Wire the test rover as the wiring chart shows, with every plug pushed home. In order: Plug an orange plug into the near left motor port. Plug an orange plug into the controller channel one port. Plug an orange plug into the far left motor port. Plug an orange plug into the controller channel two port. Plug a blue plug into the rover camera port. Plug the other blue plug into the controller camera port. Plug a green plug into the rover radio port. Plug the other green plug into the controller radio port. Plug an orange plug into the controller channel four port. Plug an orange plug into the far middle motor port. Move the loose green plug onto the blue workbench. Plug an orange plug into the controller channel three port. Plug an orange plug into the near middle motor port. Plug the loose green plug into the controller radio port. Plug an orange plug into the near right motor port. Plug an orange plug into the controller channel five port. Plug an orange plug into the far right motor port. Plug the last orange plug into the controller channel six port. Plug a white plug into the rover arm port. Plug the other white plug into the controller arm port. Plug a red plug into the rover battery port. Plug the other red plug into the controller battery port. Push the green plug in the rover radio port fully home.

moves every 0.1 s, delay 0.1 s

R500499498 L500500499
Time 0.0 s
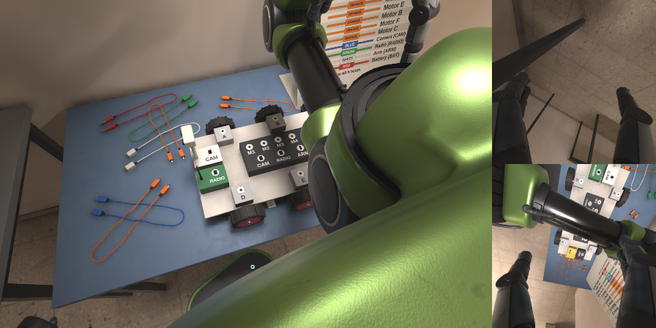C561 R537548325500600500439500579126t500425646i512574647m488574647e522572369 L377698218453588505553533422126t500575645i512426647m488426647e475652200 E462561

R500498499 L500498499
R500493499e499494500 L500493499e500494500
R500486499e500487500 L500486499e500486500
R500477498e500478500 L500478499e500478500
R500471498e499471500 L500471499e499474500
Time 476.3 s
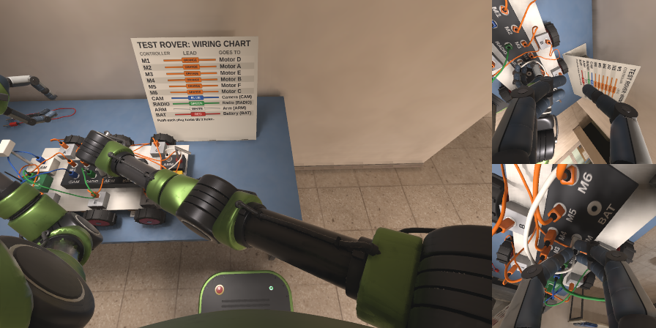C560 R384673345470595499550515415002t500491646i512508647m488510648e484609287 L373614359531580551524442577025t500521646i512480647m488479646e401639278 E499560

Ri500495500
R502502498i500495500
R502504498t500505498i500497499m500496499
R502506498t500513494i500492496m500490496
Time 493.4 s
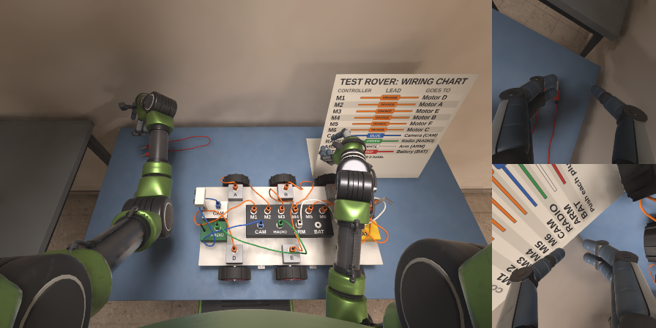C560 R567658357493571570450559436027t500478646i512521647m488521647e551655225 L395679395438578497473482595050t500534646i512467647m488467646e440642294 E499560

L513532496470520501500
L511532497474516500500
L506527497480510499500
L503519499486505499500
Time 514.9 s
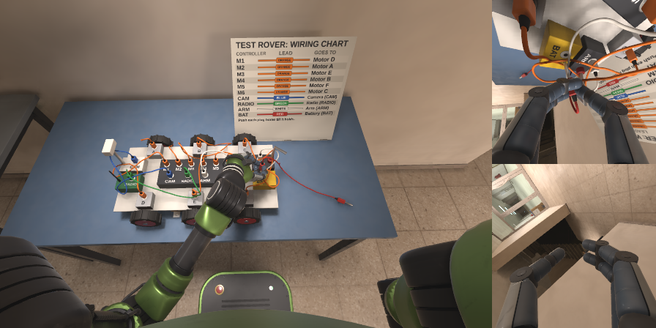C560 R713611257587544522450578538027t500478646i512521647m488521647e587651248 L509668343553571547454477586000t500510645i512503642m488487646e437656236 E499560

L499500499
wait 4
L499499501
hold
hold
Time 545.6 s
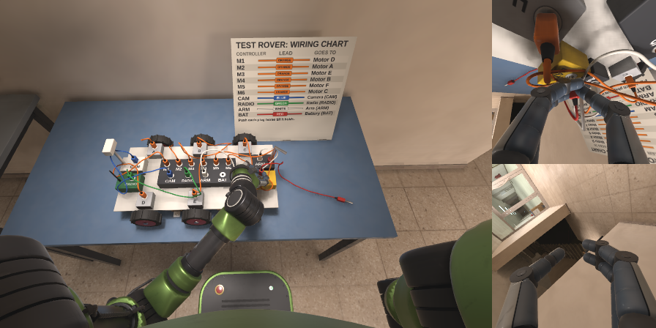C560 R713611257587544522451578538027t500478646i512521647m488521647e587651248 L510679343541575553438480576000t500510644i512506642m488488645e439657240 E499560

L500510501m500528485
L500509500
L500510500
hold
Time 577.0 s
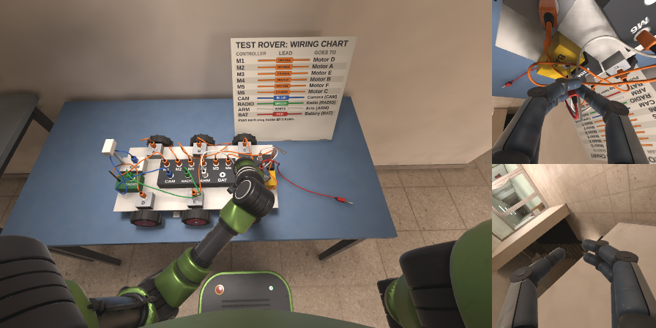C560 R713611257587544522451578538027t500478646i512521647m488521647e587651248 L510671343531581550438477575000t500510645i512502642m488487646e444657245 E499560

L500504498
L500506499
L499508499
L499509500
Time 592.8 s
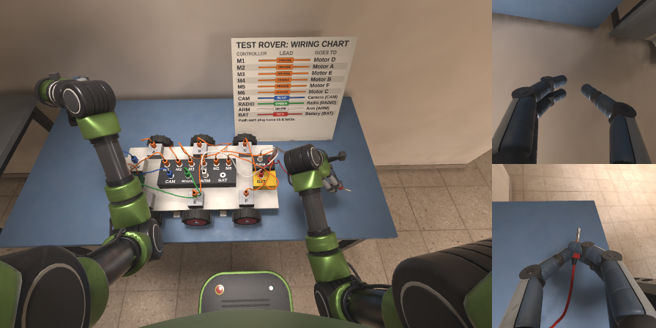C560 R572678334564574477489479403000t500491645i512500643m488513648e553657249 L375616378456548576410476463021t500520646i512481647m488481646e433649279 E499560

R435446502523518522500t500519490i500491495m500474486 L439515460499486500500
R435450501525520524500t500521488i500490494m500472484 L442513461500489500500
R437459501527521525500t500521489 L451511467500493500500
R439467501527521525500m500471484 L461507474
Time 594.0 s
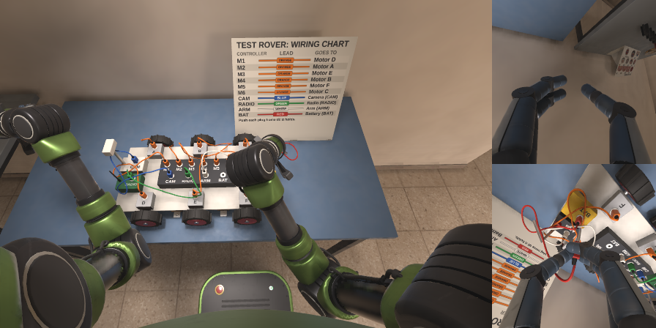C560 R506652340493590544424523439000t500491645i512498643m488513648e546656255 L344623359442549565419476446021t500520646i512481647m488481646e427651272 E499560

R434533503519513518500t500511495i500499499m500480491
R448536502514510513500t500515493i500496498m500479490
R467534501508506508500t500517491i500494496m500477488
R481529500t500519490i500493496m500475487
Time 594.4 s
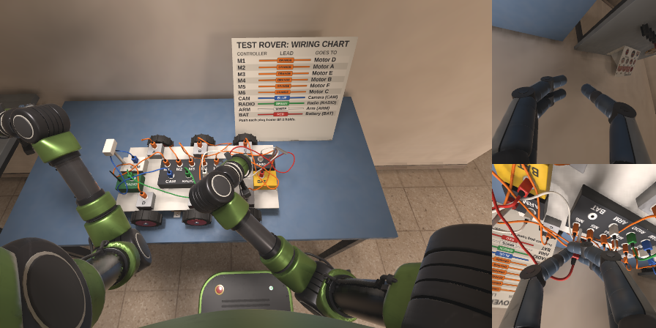C560 R485662342486576563412519456000t500490645i512498642m488513647e543656254 L345623359442549565419476446021t500520646i512481647m488481646e427651272 E499560

R491522500t500521488i500492495m500473485
R497515499t500519490i500493496m500473486
R499509499t500513494i500498499m500477489
R501504498t500507498i500502502m500482492
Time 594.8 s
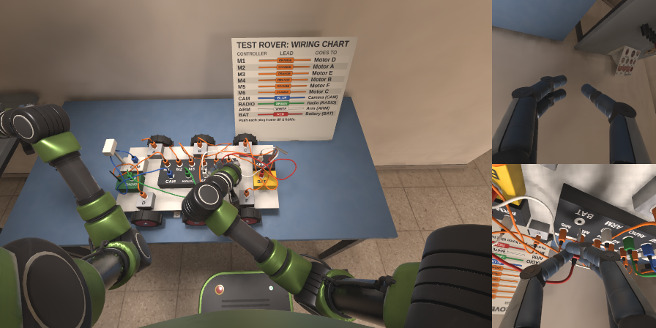C560 R481669342485575565411518458000t500491644i512497641m488513647e543656253 L345623359442549565419476446021t500520646i512481647m488481646e427651272 E499560

hold
hold
Rt500509496i500501500
hold
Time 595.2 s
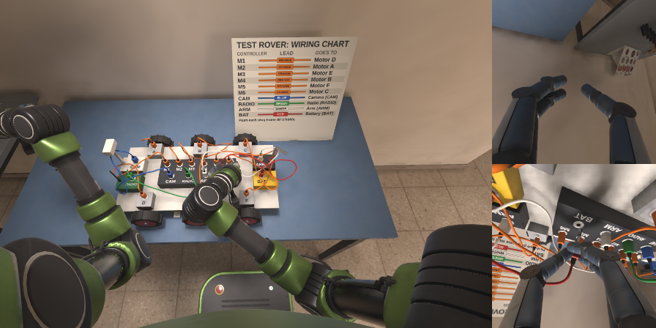C560 R481670342485575565411518458000t500489646i512499643m488512647e544656253 L345623359442549565419476446021t500520646i512481647m488481646e427651272 E499560

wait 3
L502498499
hold
hold
R500500498501500496500
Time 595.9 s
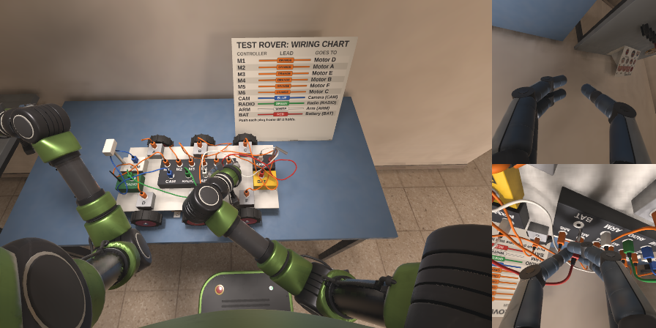C560 R481670342485575565411518458000t500490645i512499643m488512647e544656253 L345623359442549565419476446021t500520646i512481647m488481646e427651272 E499560

R500500498502500492500
R500501498502499491500
R500501498502500492500
R500503498
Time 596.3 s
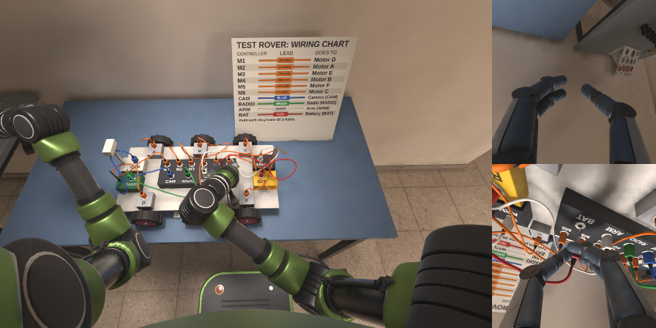C560 R481670342490575566413525458000t500490645i512499643m488512647e542656254 L345623359442549565419476446021t500520646i512481647m488481646e427651272 E499560

R501505499
R501508499
R501510500
R501511500
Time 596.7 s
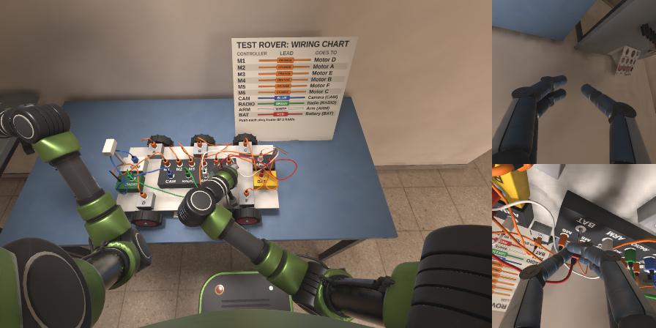C560 R481672342492574566414528458000t500490645i512499643m488512647e542656254 L345623359442549565419476446021t500520646i512481647m488481646e427651272 E499560

R501511500
R501510499
R501510499t500511496i500499500m500482492
R501510499t500513494i500497498m500480490
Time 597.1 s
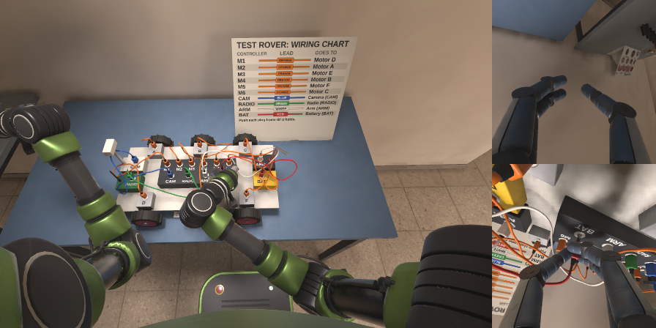C560 R481675342492574567413528459000t500490645i512499643m488512647e542656254 L345623359442549565419476446021t500520646i512481647m488481646e427651273 E499560

R501509500t500516492i500495497m500478489
R501509499t500519491i500494497m500476488
R501509500t500521489i500493496m500475487
R501510500t500523488i500492496m500473486
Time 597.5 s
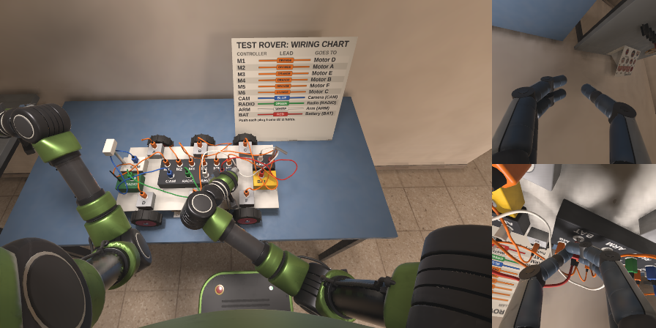C560 R481677342492574567413528459000t500490645i512497641m488512647e543656254 L345623359442549565419476446021t500520646i512481647m488481646e427651273 E499560

R502509500
R502508499i500493496
R501507499
R501507499
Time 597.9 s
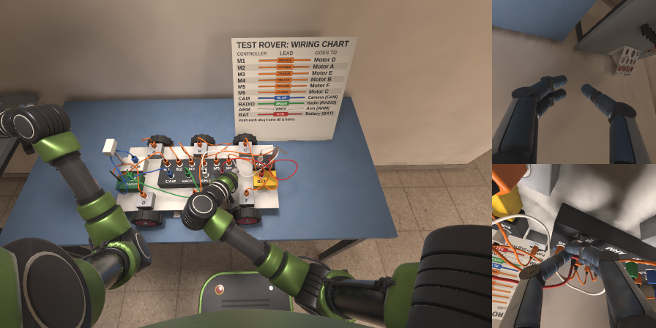C560 R481679342492574567413528459000t500490645i512496641m488512647e543656253 L345623359442549565419476446021t500520646i512481647m488481646e427651273 E499560

hold
R501506499
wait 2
R501502499
R501498499t500517492i500495497m500479490
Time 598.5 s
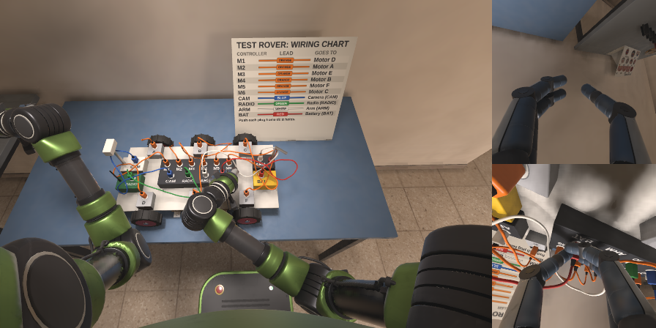C560 R481679342492574567413528459000t500490645i512496641m488512647e543656253 L345623359442549565419476446021t500520646i512481647m488481646e427651273 E499560

R501497499t500506498i500498499m500492497
Rt500499500i500501500m500501500
Rt500498500i500502500m500502500
Rt500497500i500503500m500502500
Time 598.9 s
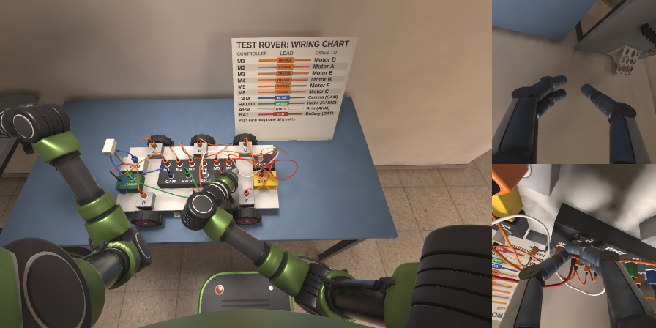C560 R481679342492574566414528458001t500488645i512497641m488515647e543656253 L345623359442549565419476446021t500520646i512481647m488481646e427651272 E499560

Rt500496499i500505500m500503499
Rt500492500i500515503m500507499
Rt500494500i500517504m500505499
Ri500515504m500502500
Ri500509503
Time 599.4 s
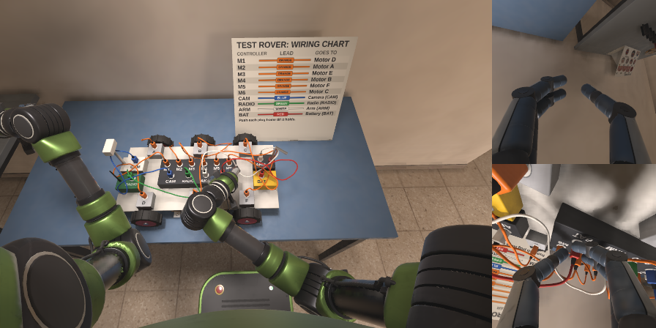C560 R481679342492574566414528458017t500481645i512511644m488520646e543656253 L345623359442549565419476446021t500520646i512481647m488481646e427651272 E499560

R501499498i500505502
R501495497i500503501m500499500
R501490494
R502481489
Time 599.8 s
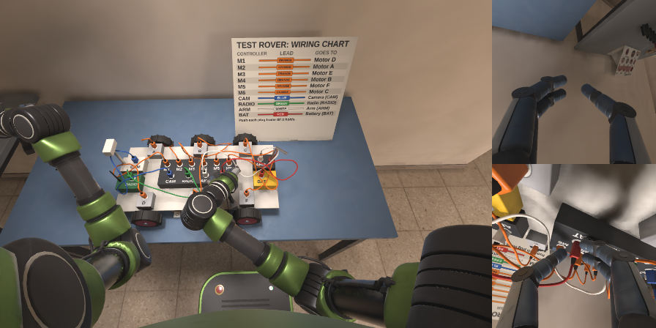C560 R481678341492574566414528458021t500481645i512517646m488519647e543656253 L345623359442549565419476446021t500520646i512481647m488481646e427651272 E499560

R503471483
R509456477502500504500
R517446473503500507500
R538448479505503510500
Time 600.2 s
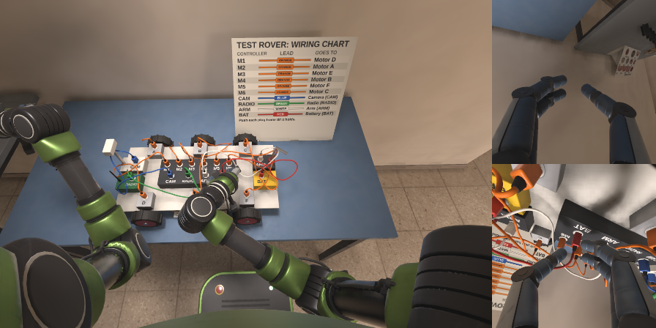C560 R482668336491574567413527458021t500481645i512518647m488519646e546656251 L345623359442549565419476446021t500520646i512481647m488481646e427651272 E499560

R558458488506507510500
R576472499506511508500
R584482506505515506500
R587490510504518504500
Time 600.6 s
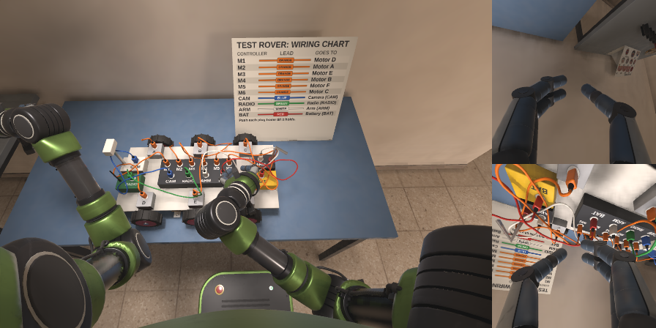C560 R500655333488569572408520466021t500481645i512518647m488519646e558657244 L345623359442549565419476446021t500520646i512481647m488481646e427651273 E499560

R587494511503520503500
R587495511503522502500
R587495511503523501500t500495500i500505500m500505500
R586496512504525501500t500487500i500513500m500513500
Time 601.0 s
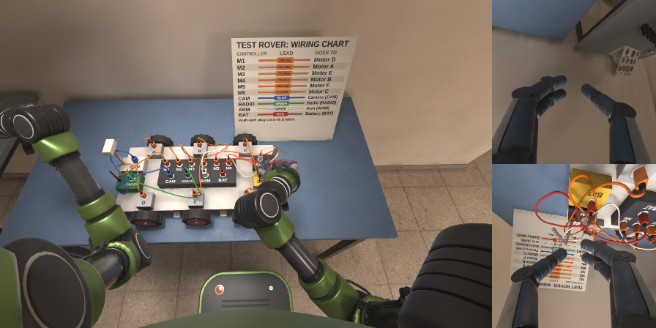C560 R528652337501566575402517487021t500481645i512518647m488519646e564656235 L345623359442549565419476446021t500520646i512481647m488481646e427651272 E499560

R586497512504526501500t500486500i500514500m500514500
R585497513504527501500
R584497513504528500500
R584496514504528500500
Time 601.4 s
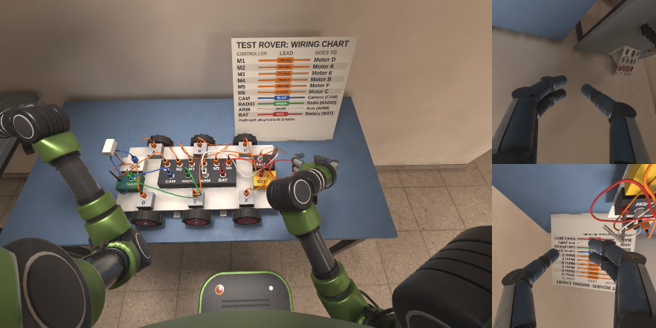C560 R556651341521563574402515515048t500467645i512532647m488532647e561656232 L345623359442549565419476446021t500520646i512481647m488481646e427651273 E499560

R584496514504528500500
R585496515504528500500
R584495515504527499500
R584495514503526499500
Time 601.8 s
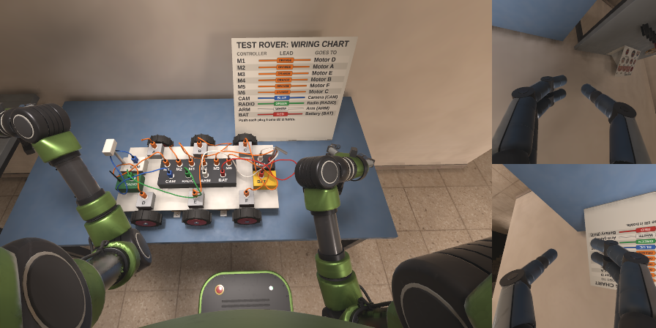C560 R579650344540561569409513540050t500466645i512533647m488533647e556656237 L345623359442549565419476446021t500520646i512481647m488481646e427651273 E499560

R581495512502524499500
R571497510501521499500
R558498508501516499500
R537500505500510499500
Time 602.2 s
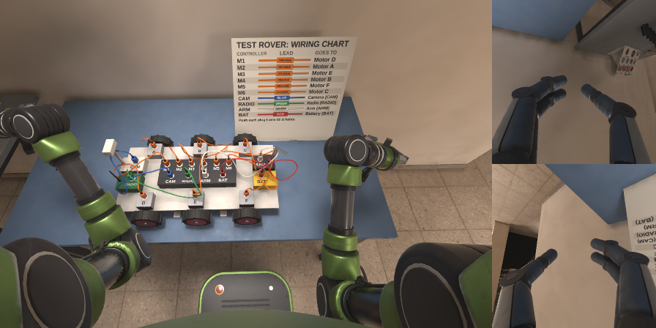C560 R605649348557559557423512563050t500466645i512533647m488533647e555657251 L345623359442549565419476446021t500520646i512481647m488481646e427651272 E499560

R519500502
hold
hold
hold
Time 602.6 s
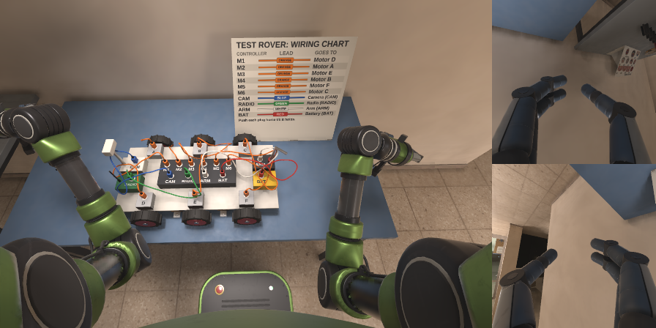C560 R614649350562559552429513569050t500466645i512533647m488533647e556656256 L345623359442549565419476446021t500520646i512481647m488481646e427651272 E499560

hold
R488494499500495498500 L500490496500499500500
R473488499499489495500 L498483490499498500500
R454479497497480491500 L492487474498494498500
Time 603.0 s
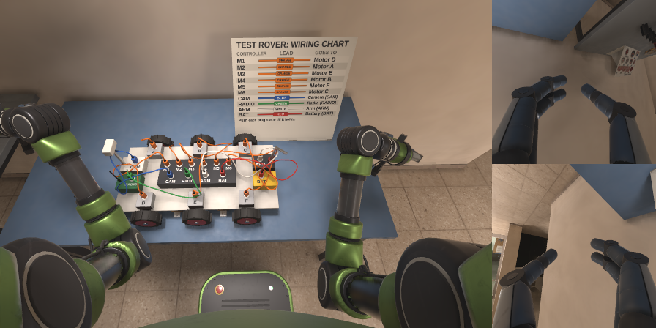C560 R611647350561558555427514566050t500466645i512533647m488533647e555657254 L344621358442549565420476446021t500520646i512481647m488481646e426650273 E499560

R441472496495473487500 L487499458496490497500
R434470495492469483500 L482517446495486495500
R433470494491468480500 L481530440494484495500
R437474495489468477500 L481538439494484495500
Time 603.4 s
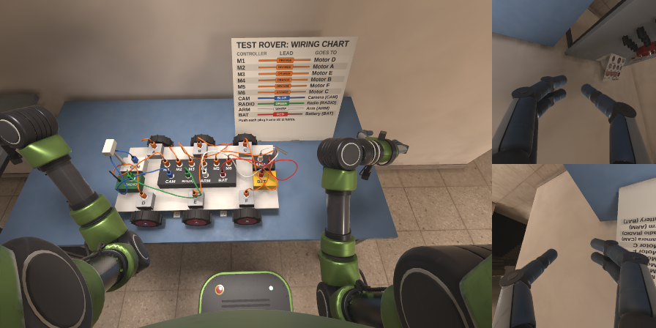C560 R594640349552554566415529544050t500466645i512533647m488533647e554657246 L340622346437554556425477438021t500520646i512481647m488481646e426651271 E499560

R441477496488469475500 L482540439494485495500
R445481496488470473500 L483540438494487495500
R447483496488472471500 L482540437495488496500
R450485496489474469500 L482540439496491497500
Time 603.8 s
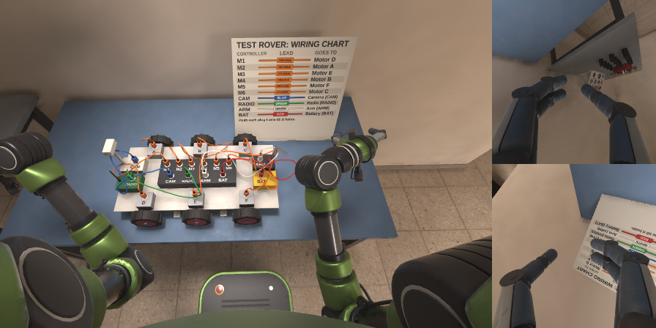C560 R573632348542550576420560505050t500466645i512533647m488533647e558656235 L333637324432561541435476428021t500520646i512481647m488481646e430655259 E499560

R453487497489476468500 L483538443497493498500
R456488498490478467500 L486532452
R458490498490480465500 L489524462499497499500
R460491499491481464500 L493514476
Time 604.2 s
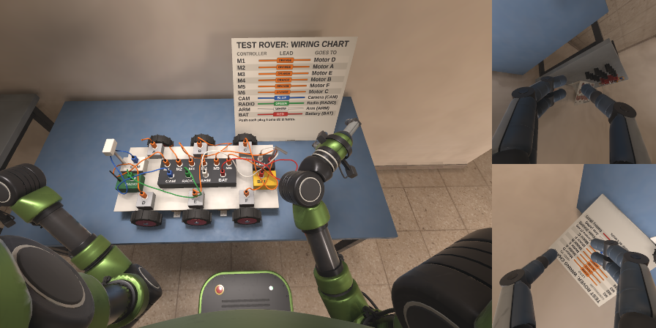C560 R559628348540546580444581482050t500466645i512533647m488533647e561656232 L328648309431563535439476425021t500520646i512481647m488481646e434656253 E499560

R462493498492483463500 L497507487
R464494498494484462500
R465495497495486462500
R467496497496487461500 L501499499
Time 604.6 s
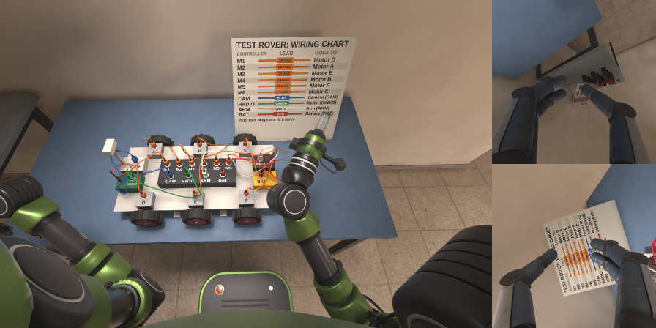C560 R545625348542535584492594466050t500466645i512533647m488533647e566655229 L327650304431564534440476424021t500520646i512481647m488481646e437656250 E499560

R468496497497489461500
R469497498498490460500
R469497498499492460500t500504500i500496500m500496500
R470499498500493459500t500508500i500493500m500493500
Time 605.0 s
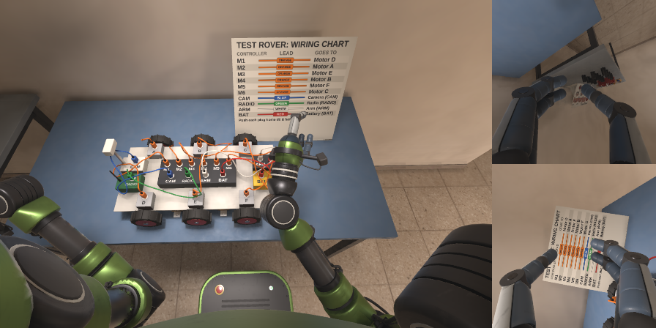C560 R535624347545518588536586464049t500466645i512532647m488533647e569654229 L327650305431564534440476424021t500520646i512481647m488481646e436656250 E499560

R471499498501494459500t500507499i500494499m500494499
R472500498502495459500t500502500i500497500m500497500
R472500497504495460500t500504500i500495500m500495500
R471501497505495460500
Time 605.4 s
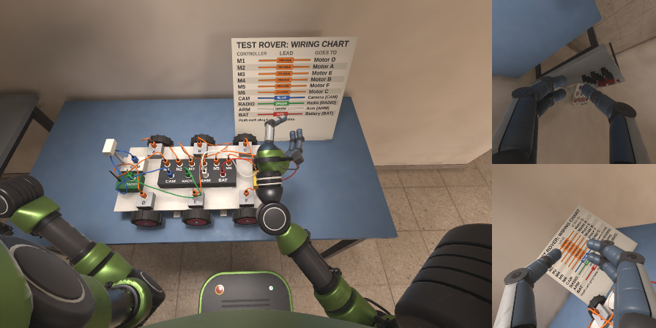C560 R526623347544499590569564467038t500472645i512527646m488527646e570654228 L327650305431564534440476424021t500520646i512481647m488481646e436656250 E499560

R469501497505494460500m500496500
R463502497505489462500t500507498i500494498m500494498
R455503496504483465500t500517494i500487496m500487496
R444506496502475471500t500502500i500498500m500498500
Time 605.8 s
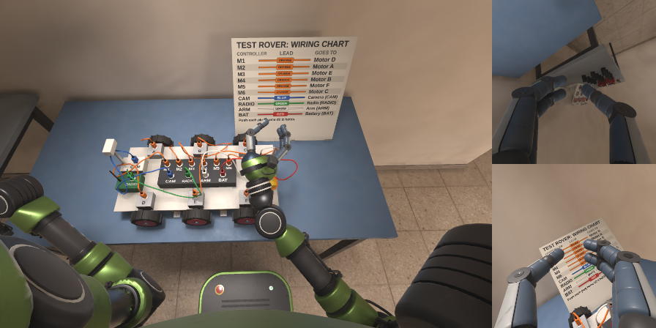C560 R515623347531477592593530476026t500478644i512521646m488521646e571654228 L327650305431564534440476424021t500520646i512481647m488481646e436656250 E499560

R435510497499470476500t500495503i500504502m500503502
R431514498499469477500t500491504
R433516498502472475500i500504501
R442515498508478471500t500498500
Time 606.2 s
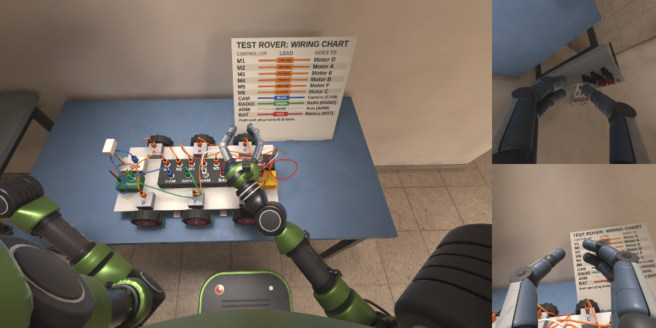C560 R491627346490473596599497510028t500477646i512522647m488522647e569654229 L327650305431564534440476424021t500520646i512481647m488481646e436656250 E499560

R453514498515485468500
R463513498520490467500
R469513498523493467500
R472512498525495468500
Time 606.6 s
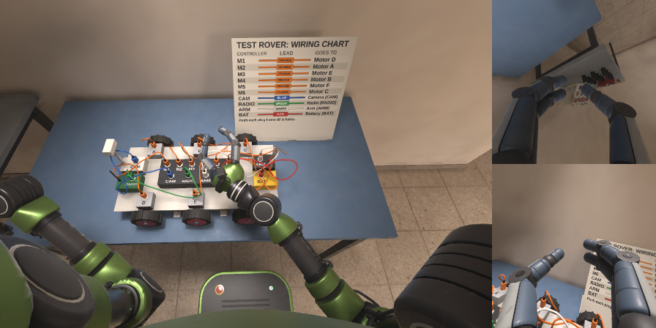C560 R478631346468465588592465519029t500476645i512522647m488522647e565655233 L327650305431564534440476424021t500520646i512481647m488481646e437656250 E499560

R474512498526496469500
R475511499527496470500
R476510500528496470500
R476510500528495470500
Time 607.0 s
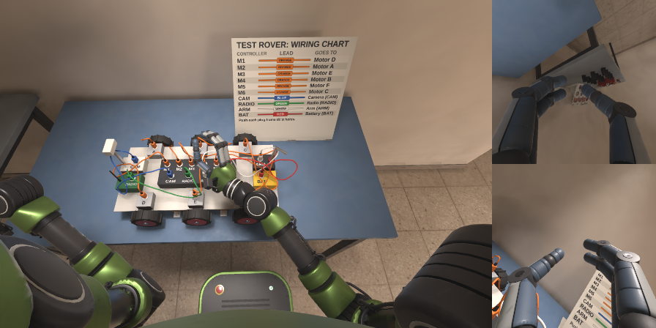C560 R468635345450455574572431508029t500476645i512522647m488522647e562656237 L327650305431564534440476424021t500520646i512481647m488481646e437656250 E499560

R476511500528495470500
R476510500529495471500
R476511500529494471500
R476510500529494472500
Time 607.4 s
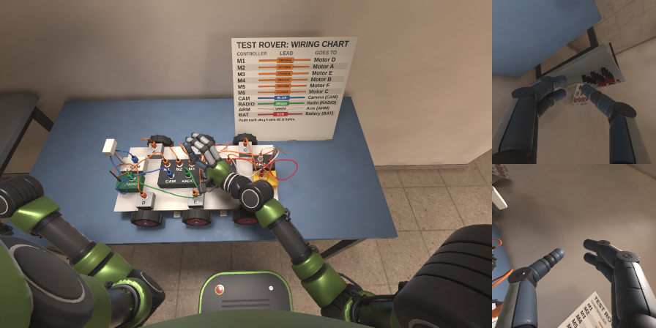C560 R460638345431454556546413485029t500476645i512522647m488522647e558657241 L327650305431564534440476424021t500520646i512481647m488481646e437656250 E499560

R476511500529493472500
R476511500530493472500
R476511501530492472500
R476511500530492473500
